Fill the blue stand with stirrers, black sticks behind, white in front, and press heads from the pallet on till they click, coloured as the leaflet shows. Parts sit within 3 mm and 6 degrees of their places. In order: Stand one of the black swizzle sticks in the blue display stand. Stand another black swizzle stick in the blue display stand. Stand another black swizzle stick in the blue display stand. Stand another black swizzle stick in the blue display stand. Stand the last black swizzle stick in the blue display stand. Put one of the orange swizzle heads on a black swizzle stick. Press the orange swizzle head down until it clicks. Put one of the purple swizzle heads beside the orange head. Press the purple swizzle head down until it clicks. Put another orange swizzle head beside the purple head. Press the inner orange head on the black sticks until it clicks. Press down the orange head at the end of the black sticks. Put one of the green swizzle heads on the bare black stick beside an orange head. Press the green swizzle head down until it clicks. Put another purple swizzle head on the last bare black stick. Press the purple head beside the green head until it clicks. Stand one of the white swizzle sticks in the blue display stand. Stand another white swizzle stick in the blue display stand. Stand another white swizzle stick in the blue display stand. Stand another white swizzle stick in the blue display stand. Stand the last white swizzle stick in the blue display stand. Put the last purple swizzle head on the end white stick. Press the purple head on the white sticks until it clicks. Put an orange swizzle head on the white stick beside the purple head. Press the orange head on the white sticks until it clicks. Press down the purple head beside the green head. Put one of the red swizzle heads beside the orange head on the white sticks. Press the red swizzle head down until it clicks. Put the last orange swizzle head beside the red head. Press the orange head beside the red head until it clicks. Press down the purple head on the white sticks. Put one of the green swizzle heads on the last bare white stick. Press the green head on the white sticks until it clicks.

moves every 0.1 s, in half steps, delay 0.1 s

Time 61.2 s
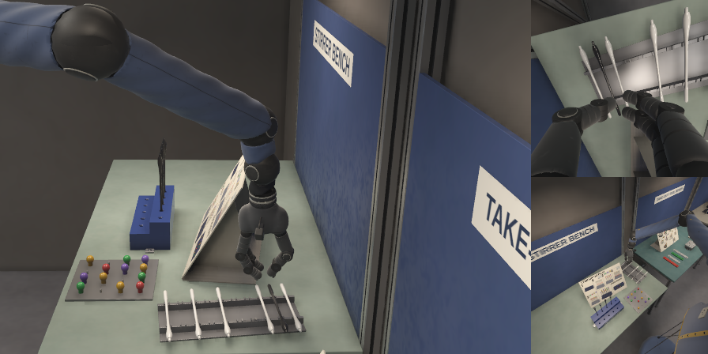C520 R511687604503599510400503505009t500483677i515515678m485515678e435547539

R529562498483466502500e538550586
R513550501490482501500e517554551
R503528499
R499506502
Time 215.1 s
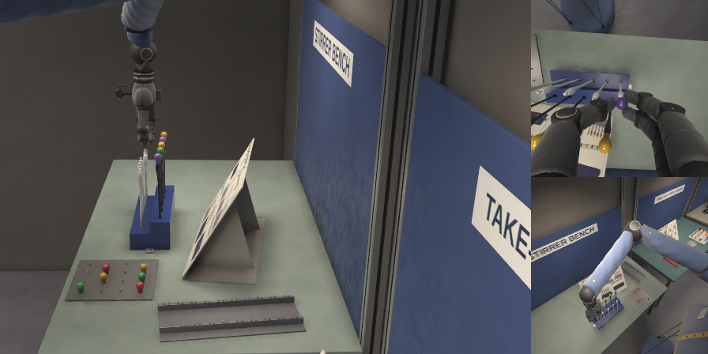C520 R416653750500600500492500600013t500481676i515517678m485517677e437525653

R497490501t500499500
R497486501t500504500i500496500m500497500
R497488501
Rt500504500i500495500m500496500
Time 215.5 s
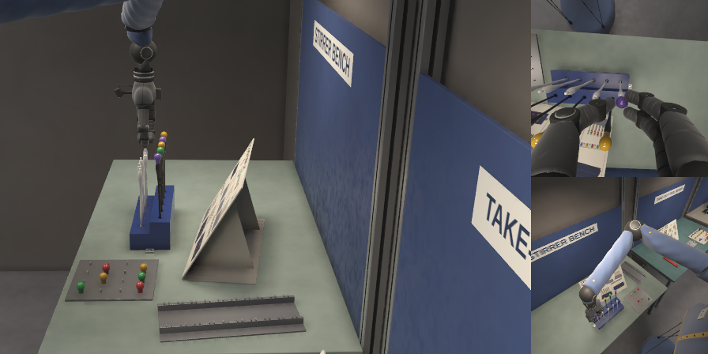C520 R416652750500600500492500600011t500483676i515516678m485517678e437523652

Rt500504500i500495500m500496500
Rt500504500i500495500
Rt500499500i500499500m500500501
Rt500503499i500498499m500498500
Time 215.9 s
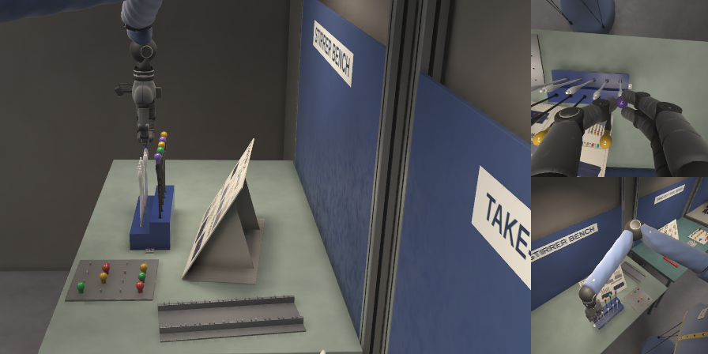C520 R416651750500600500492500600005t500486677i515512678m485514678e437523652

Rt500506497i500496498m500496498
Rt500510496i500494497m500494497
R497502501i500494497m500494497
R497506501t500508497i500494498m500494498
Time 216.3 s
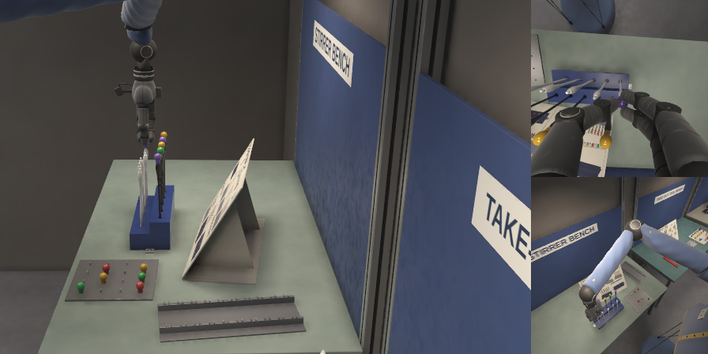C520 R416652750500600500492500600000t500489675i515510677m485512677e437524652

R497510501
R497514501
R497516501
R496518500
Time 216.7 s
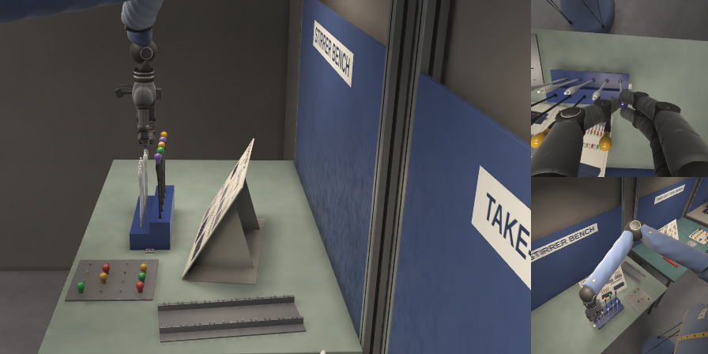C520 R416653750500600501492499600000t500489675i515509677m485512677e437525653

hold
R496510500
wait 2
R495508501
R495506501
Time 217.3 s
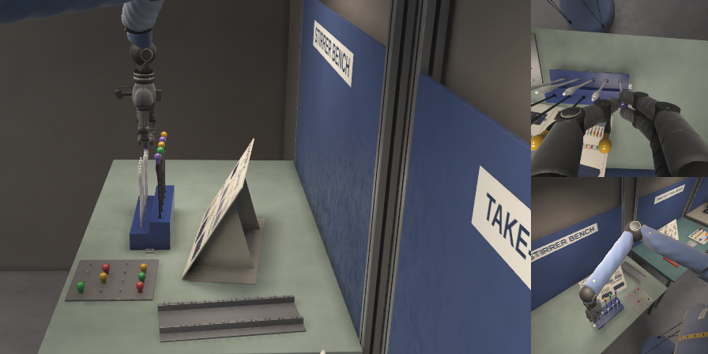C520 R416653750500600501492499600000t500489675i515508677m485512677e437525653

Rt500503498i500499499m500497499
R496506500t500497500i500504500m500502500
Rt500493501i500508501m500505501
Ri500509502
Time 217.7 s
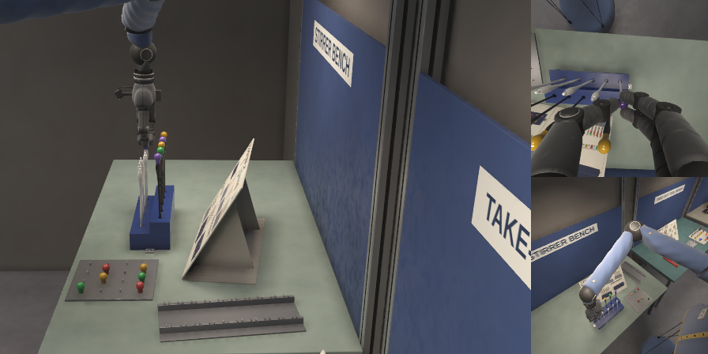C520 R416654750500600501492499600003t500486675i515510676m485513676e437525653

Rt500495501i500509503m500505502
R496502500t500498501i500509503m500504502
R496498500i500508503
R496490500t500498500i500510503m500504501
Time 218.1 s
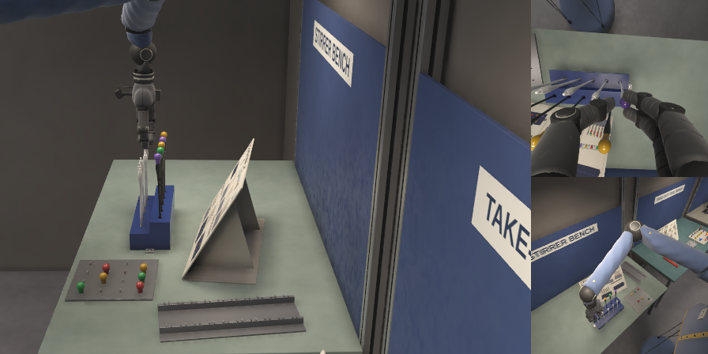C520 R416653750500600501492499600013t500481677i515516677m485518678e437525653

R496472500m500503501
R495454493t500496500i500509501m500505500e498472492
R493436468i500501499m500502499e503454467
R492428438t500498500i500498499m500500499
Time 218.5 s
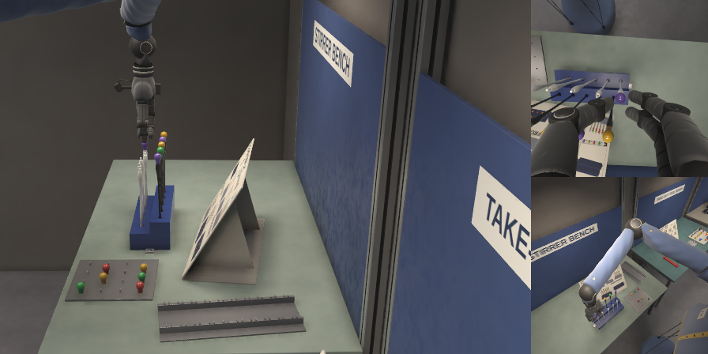C520 R415645747500600500492500600023t500478677i515525679m485522678e437519649

R491442403i500496499
R489466378
R490492365e524492389
R489512367e521500390
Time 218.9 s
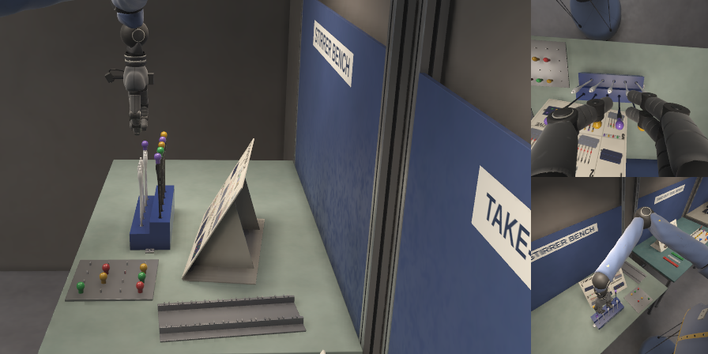C520 R414637724501600501492499600022t500477677i515522678m485522678e442513627

R488528371497500501500e520514392
R487538373e518526393
R487548373e514536395
R488556376e511542396
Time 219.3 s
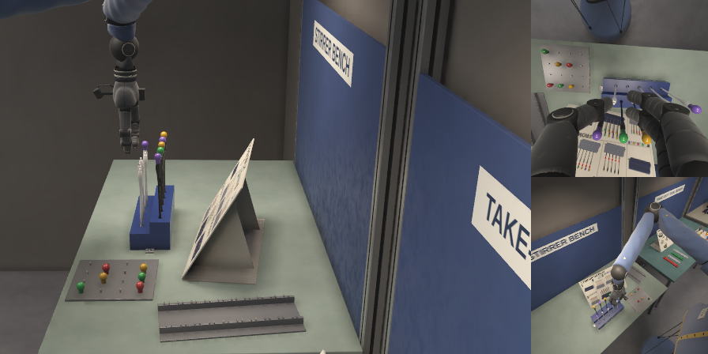C520 R412645697501600501492499600022t500477677i515521678m485522678e445516604

R489562378e508546394
R489566383e504548396
R488570387e500554399
R489574390e496558399
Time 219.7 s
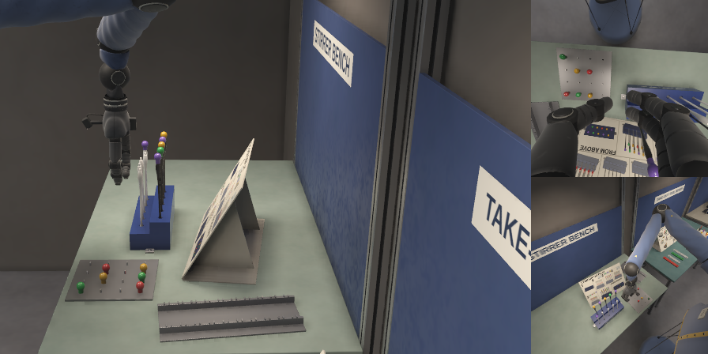C520 R410659671500600501492499600022t500477677i515521678m485521678e446526583

R490578393e490564400
R491582396e486564400
R488588401e482568402
R489592406e479572407
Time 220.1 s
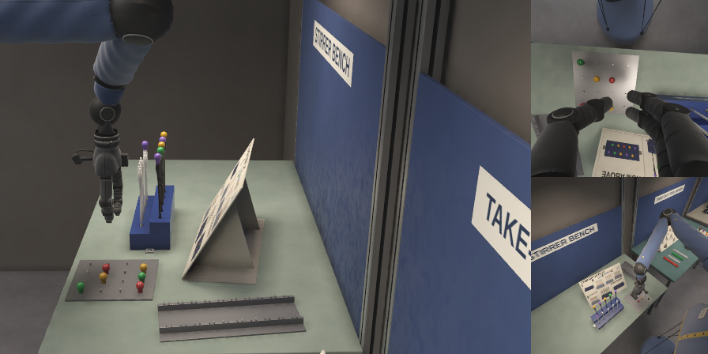C520 R408677649500600500492500600022t500477677i515521678m485521678e444539563

R491592423e479568424
R493588440e482564439
R495576465e481572452
R496554484e482570460
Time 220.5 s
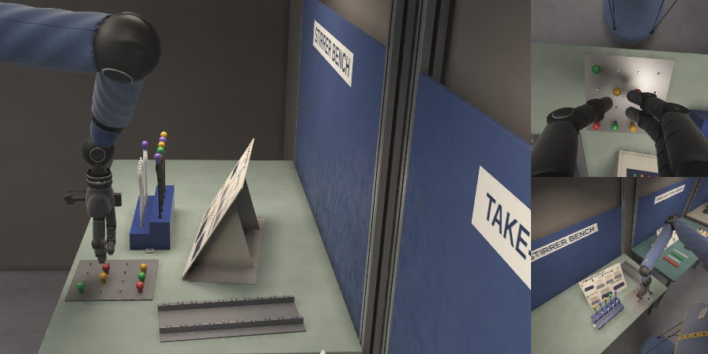C520 R407696636500600500492500600022t500477677i515521678m485521678e440554551

R496528495e486546471
hold
hold
hold
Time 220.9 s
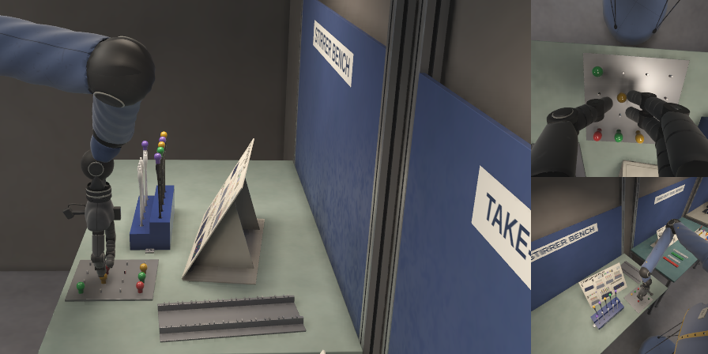C520 R407700635500600500492500600022t500477677i515521678m485521678e439559548

hold
R499498502
hold
R501498503
hold
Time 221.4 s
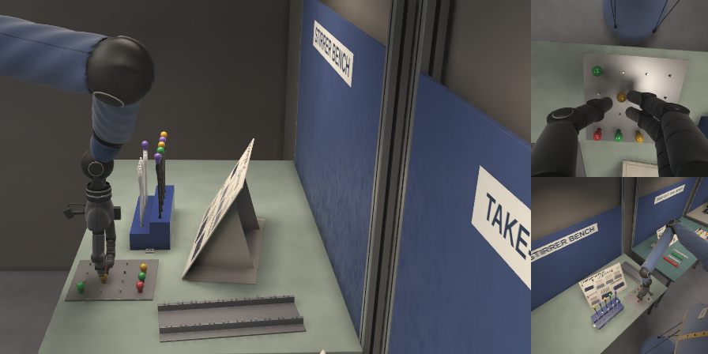C520 R407700635500600500492500600022t500477677i515521678m485521678e439559548

hold
hold
R495512501
R493526500
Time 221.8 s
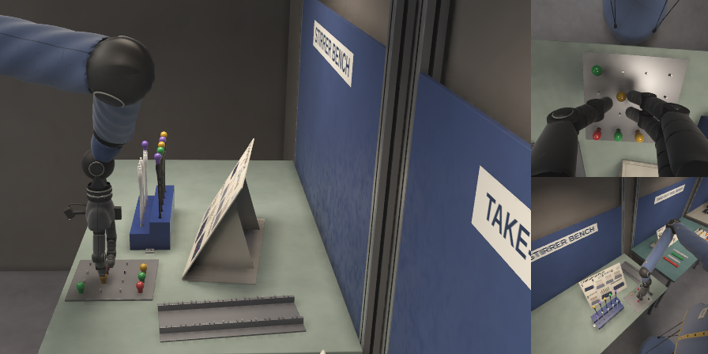C520 R407701635500600500492500600022t500477677i515521678m485521678e439560548

R493528500
R497522501
R499514502
R497506501t500504500i500495500m500496500e492518486
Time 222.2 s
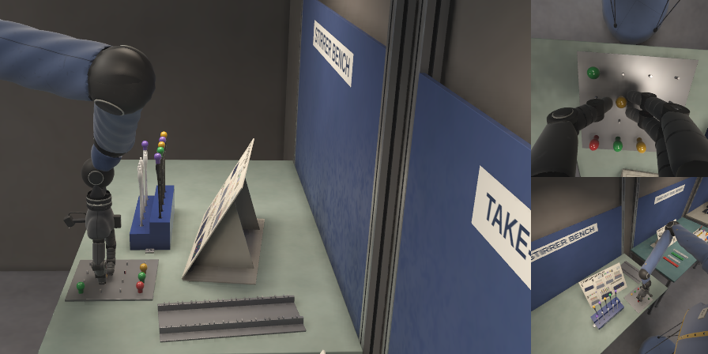C520 R407706635500600500492500600022t500477677i515521678m485521678e439564549

Rt500505500e491516483
Rt500505500i500495500m500495500
Rt500505500i500494500m500495500
R496498502t500505500i500494500m500495500
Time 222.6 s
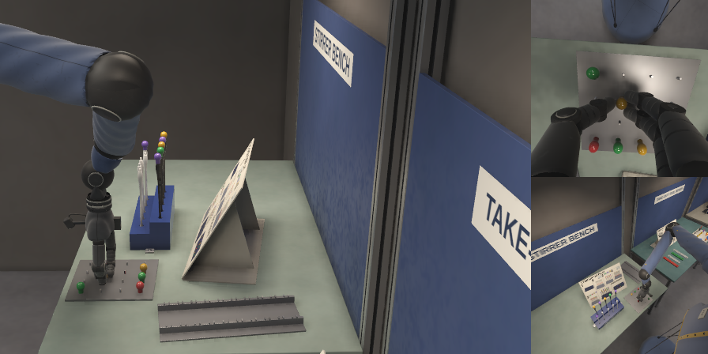C520 R407707635500600500492500600011t500483677i515516678m485516678e438566548

Rt500501500i500498500m500495500
Rt500502499i500498499m500499500
Rt500503498i500498498m500499499
Rt500504498
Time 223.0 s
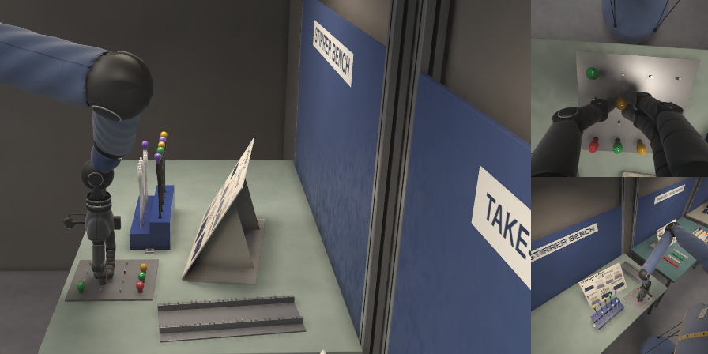C520 R407707635500600500492500600009t500483677i515514678m485515678e438566548

R497496501i500498499
R497490501
R499470502
R499448506
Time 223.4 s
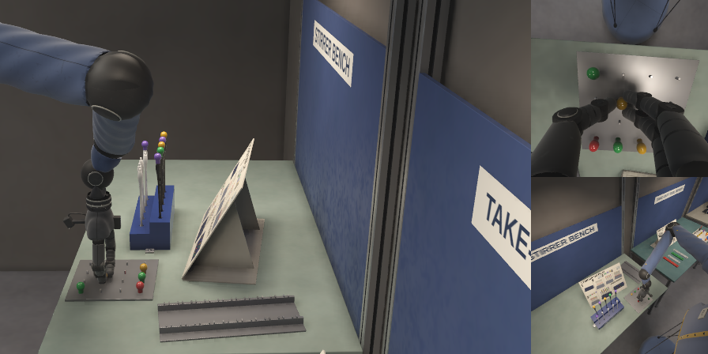C520 R407704635500600500492500600009t500484676i515514678m485515678e438565547

R500424521e506452506
R501406538e513440521
R504394562e521432549
R503394583e527432570
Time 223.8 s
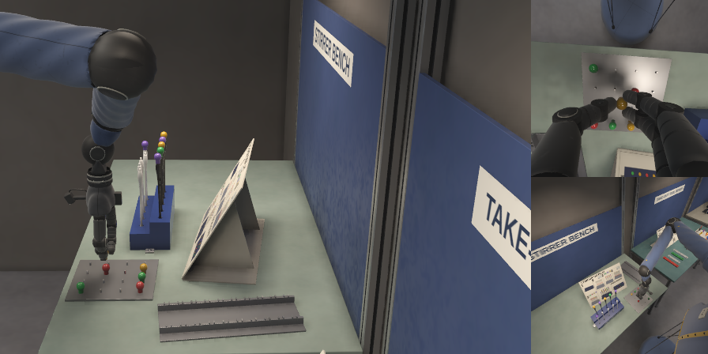C520 R407686642500600501492499600009t500484676i515514678m485515678e441553553

R503398599
R501404607
R499410610
R500416613e515442603
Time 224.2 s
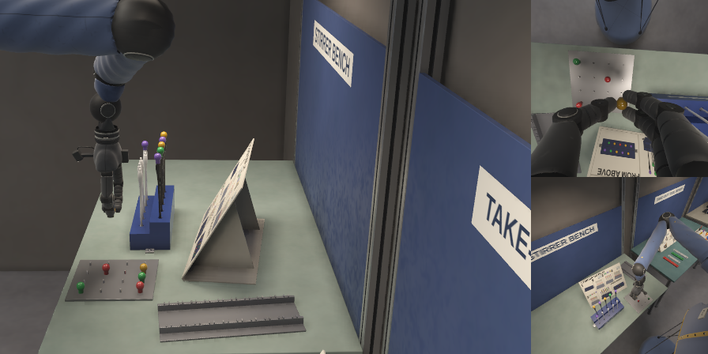C520 R408666664500600500492500600009t500484676i515514678m485516678e446540573

R500422617e510444603
R500426620e505450604
R503432624e501458602
R506438623e497464597
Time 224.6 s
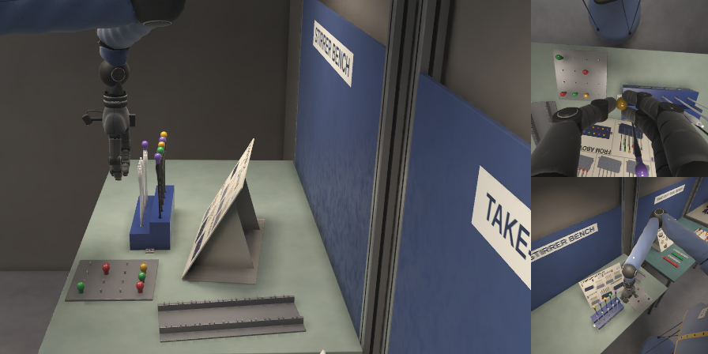C520 R409651688500600500492500600009t500484676i515514678m485516678e448528597

R511444626e493472602
R516454629e484450604
R521468632e477446613
R527480630e476466606
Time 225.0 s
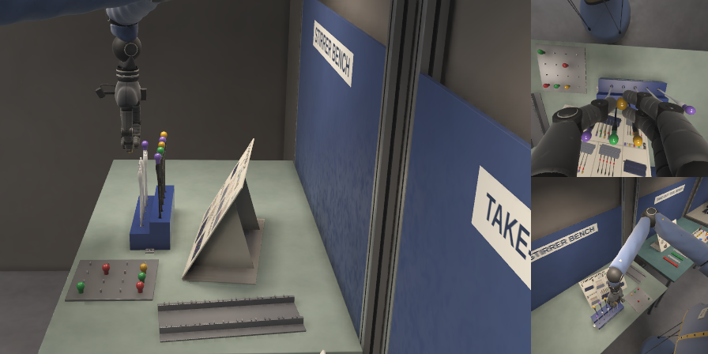C520 R413642715500600499492501600009t500484676i515514678m485516678e444518621

R527502622m500497499e481502597
R526524603e486524582
R519536575
R512534548
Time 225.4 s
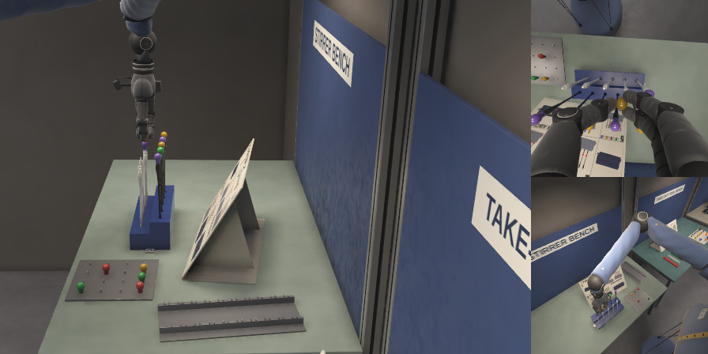C520 R419645737499600499492501600009t500484676i515514678m485515678e440520640

R503522523
hold
hold
hold
